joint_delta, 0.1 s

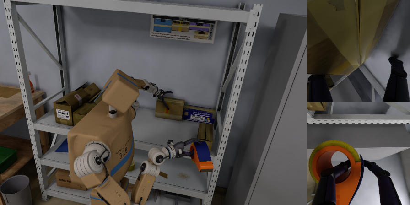R joints 38 4 -54 124 21 -56 16, 466 47 307, 81 58 5, -1 -7 100, 20, tips 0 -22 145, 0 14 146. L joints 67 121 -94 75 -10 19 -37, 220 858 159, 71 42 -57, 0 80 60, 126, tips 0 83 141, 0 -83 141. Torso joints 486. Base. Camera 386 -922 976, -16 89 -43, 98 21 7

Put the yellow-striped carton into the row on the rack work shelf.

R500500499500501500498485t500529486i500463479 L496498505494498503502500t500500500i500501500
